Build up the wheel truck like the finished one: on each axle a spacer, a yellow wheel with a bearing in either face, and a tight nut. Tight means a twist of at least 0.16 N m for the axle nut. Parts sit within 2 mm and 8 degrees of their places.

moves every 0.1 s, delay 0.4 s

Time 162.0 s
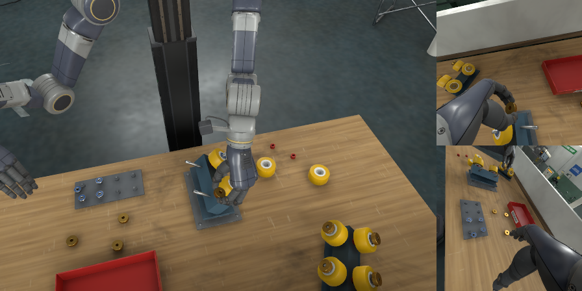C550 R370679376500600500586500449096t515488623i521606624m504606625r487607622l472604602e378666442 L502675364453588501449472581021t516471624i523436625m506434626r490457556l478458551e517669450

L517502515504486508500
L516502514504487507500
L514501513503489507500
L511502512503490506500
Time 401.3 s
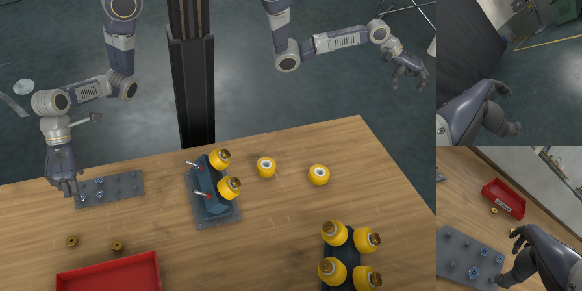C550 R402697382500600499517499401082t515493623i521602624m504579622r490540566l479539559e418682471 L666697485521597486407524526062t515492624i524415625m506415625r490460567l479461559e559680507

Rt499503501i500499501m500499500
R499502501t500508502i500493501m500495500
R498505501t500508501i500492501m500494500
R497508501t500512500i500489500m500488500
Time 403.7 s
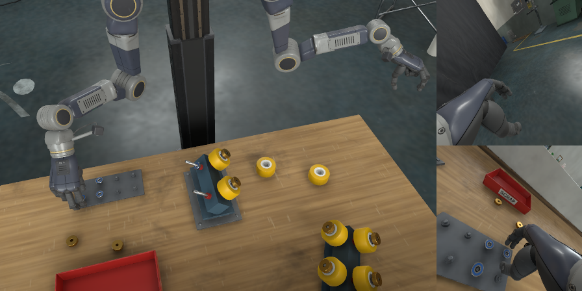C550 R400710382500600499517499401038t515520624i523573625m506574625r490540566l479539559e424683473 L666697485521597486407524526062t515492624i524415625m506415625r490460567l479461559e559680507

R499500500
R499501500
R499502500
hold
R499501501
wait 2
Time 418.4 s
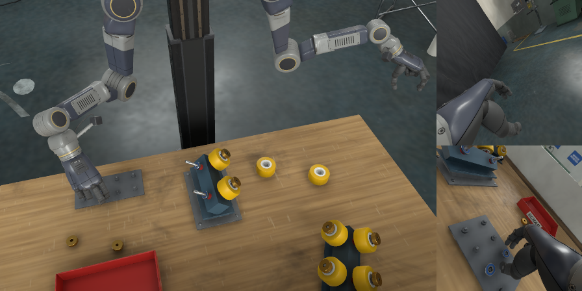C550 R412710385500600500563500423037t515521625i524573626m507573625r490540566l479539560e417682471 L666697485521597486407524526062t515492624i524415625m506415625r490460567l479461559e559680507

hold
hold
R500500500
R500501500
R499501500
R499501500
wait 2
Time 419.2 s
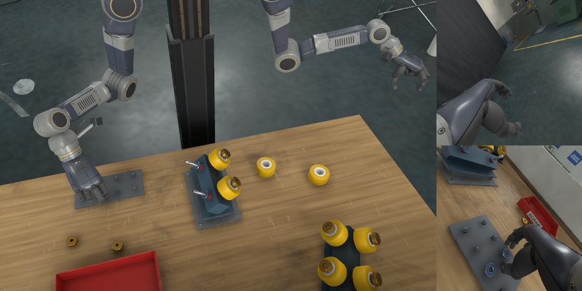C550 R412710385499600500563500423037t515521625i524573626m507573625r490540566l479539560e417682471 L666697485521597486407524526062t515492624i524415625m506415625r490460567l479461559e559680507

R500500501
hold
R499500500
R499500500t500505500i500495500m500496500
Rt500506500i500494500m500495500
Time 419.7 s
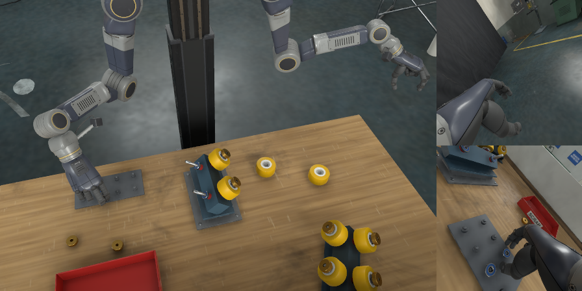C550 R412711385500600500563500423037t515521625i524573626m507573625r490540566l479539560e417682471 L666697485521597486407524526062t515492624i524415625m506415625r490460567l479461559e559680507

Ri500494500
Rt500505500i500494500m500495500
Rt500505500i500494500m500495500
Rt500505500i500494500m500495500
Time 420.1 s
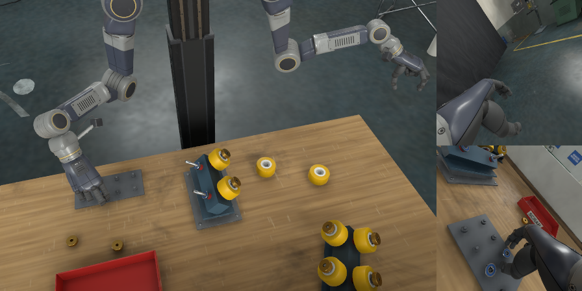C550 R412711385500600500563500423030t515524625i524569626m507570625r490540566l479539560e417682471 L666697485521597486407524526062t515492624i524415625m506415625r490460567l479461559e559680507

Rt500505500i500494500m500495500
Rt500500499i500498499m500495500
Ri500499499m500495500
Rt501506498i499496498m500499499
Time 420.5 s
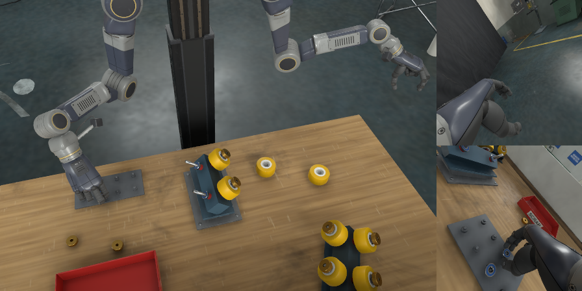C550 R412711385500600500563500423019t515529625i524563626m507564625r490540566l479539560e417682471 L666697485521597486407524526062t515492624i524415625m506415625r490460567l479461559e559680507

Rt501512498i499494499m500499499r500500498l500500498
Rm499499498r500500497
Rt501510498m499497499l501500497
Ri499493498m500496498r500500497
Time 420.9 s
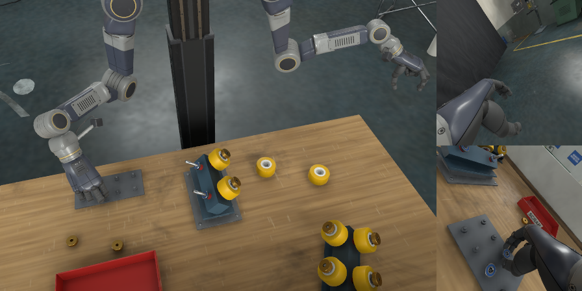C550 R412711385500600500563500423017t515529624i524561625m507560626r490540566l479539560e417682471 L666697485521597486407524526062t515492624i524415625m506415625r490460567l479461559e559680507

Rr500500497l501501497
hold
R499497501r500500497l500500498
R499495501t501510497r500501497l500500498
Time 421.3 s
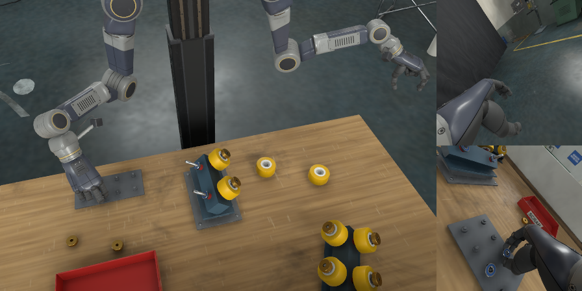C550 R412711385500600500563500423015t515532625i524562626m506562625r490540563l479539557e417682471 L666697485521597486407524526062t515492624i524415625m506415625r490460567l479461559e559680507

R500494501i499493498l500500498
R500494501r500501498l500501498
R499493501t502511497r500501498
R499491501l500501499
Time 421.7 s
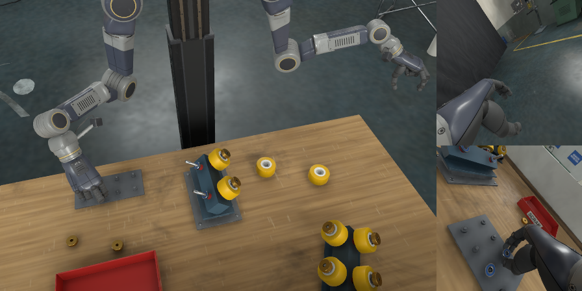C550 R412710385499600500563500423015t515531625i524561626m507561625r490540559l479539554e417682471 L666697485521597486407524526062t515492624i524415625m506415625r490460567l479461559e559680507

R501488501i498492498r500501499l500501499
R502484501
R503480501m499496499r499501499l500501499
R505478501t502512497i498492497m499496498
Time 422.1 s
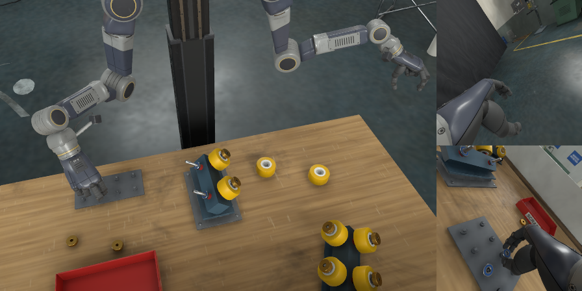C550 R412707385499600500563500423014t515531624i525561626m507561625r490541557l479540552e416682471 L666697485521597486407524526062t515492624i524415625m506415625r490460567l479461559e559680507

R509475502
R513472503m500496498
R519471503500499500500
R525471503500498500500e488495491
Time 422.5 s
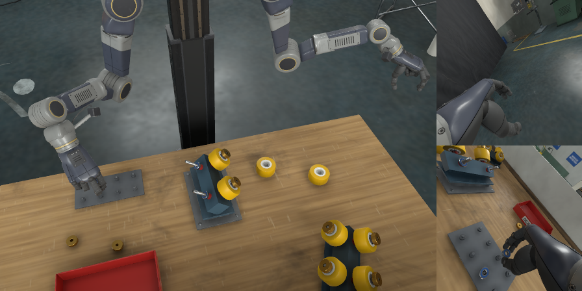C550 R414699385499600500563500423014t515531624i524561626m506561625r490542556l478542551e413681469 L666697485521597486407524526062t515492624i524415625m506415625r490460567l479461559e559680507

R531472503500498499500
R535474503500497499500
R540476503500497500500
R544478504500497500500
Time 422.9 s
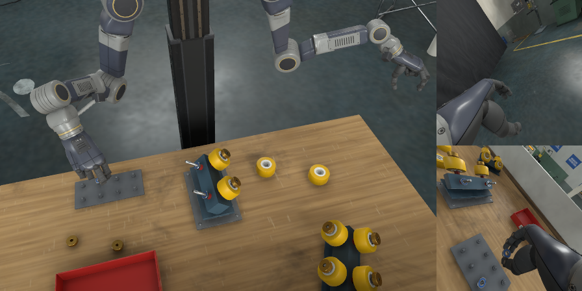C550 R422686386499600499565500424014t515531625i524561626m506561624r489542556l478542551e409679465 L666697485521597486407524526062t515492624i524415625m506415625r490460567l479461559e559680507

R545480505500497499500
R545482505500497499500e495491474
R546486505500496500500
R547489506500496500500
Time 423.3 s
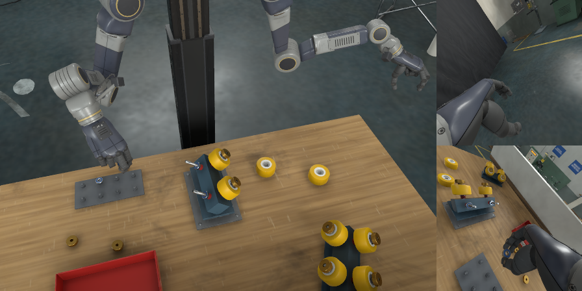C550 R440675387499600499568500427014t515531625i524561626m506561624r489542556l478542551e406676457 L666697485521597486407524526062t515492624i524415625m506415625r490460567l479461559e559680507

R547490507500497499500
R546491507500497499500
R546492506500497499500
R547494505499497499500
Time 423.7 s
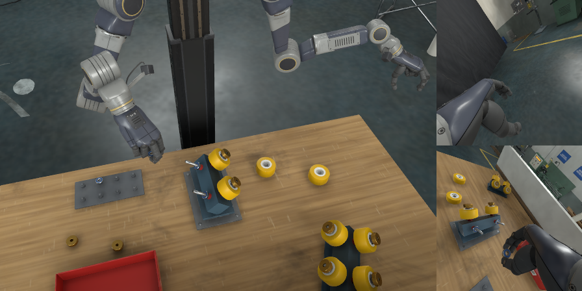C550 R461669389499600500572501430014t515531625i524561626m506561624r489542556l478542551e405672444 L666697485521597486407524526062t515492624i524415625m506415625r490460567l479461559e559680507

R547496505499496499500e519487472
R546498505500496500500
R547502506500497500500
R550504506500497499500t501513496m500497499r500501500
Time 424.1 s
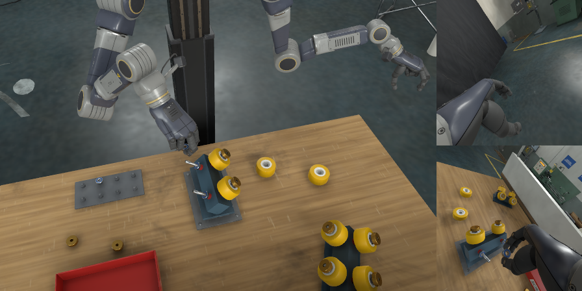C550 R482665391499600500575500434014t515531625i524561626m506561624r489542556l478542551e412668431 L666697485521597486407524526062t515492624i524415625m506415625r490460567l479461559e559680507

R550505507500497499500
R548506506499497499500
R547508505499497499500e528489489
R546509504500497499500
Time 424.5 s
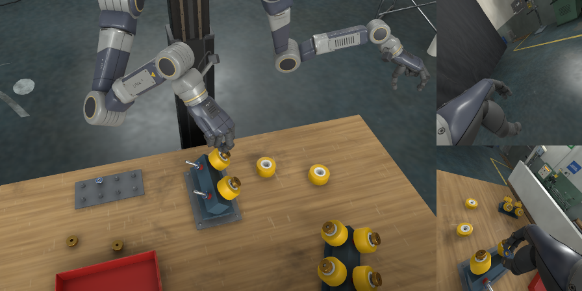C550 R504666393499600500578501438014t515531625i524561626m506561624r490543556l478542551e424662421 L666697485521597486407524526062t515492624i524415625m506415625r490460567l479461559e559680508

R546509505500497499500
R546510508499497499500
R545513508499497499500
R543516507500497499500
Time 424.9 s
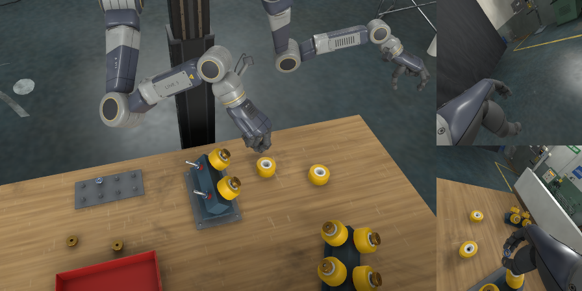C550 R526669396499600500581501442014t514532624i524561626m506561625r490543556l478542551e438657415 L666697485521597486407524526062t515492624i524415625m506415625r490460567l479461559e559680507

R541519506500497499500e529491503
R539521504499497499500
R534522503499498499500
R528522503500498499500
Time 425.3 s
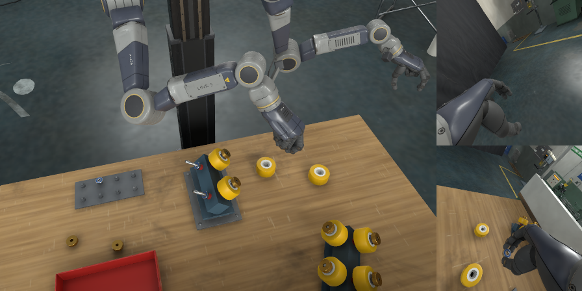C550 R547675399499600500584501446014t514532624i524561626m506561625r490543556l478542551e453654415 L666697485521597486407524526062t515492624i524415625m506415625r490460567l479461559e559680507

R523522503
R520522502
R516521501
R511520501
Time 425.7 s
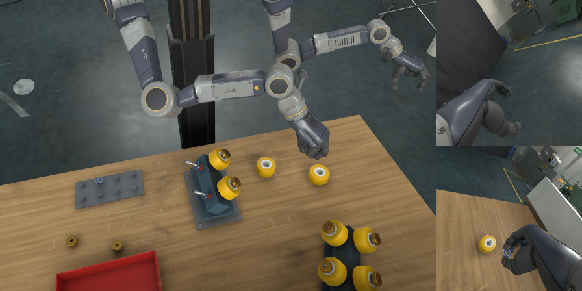C550 R564685401499600500586501449014t514532624i524561626m506561625r490543556l478542551e464650418 L666697485521597486407524526062t515492624i524415625m506415625r490460567l479461559e559680507

R507517501
R505514502
R503511501
R501509501
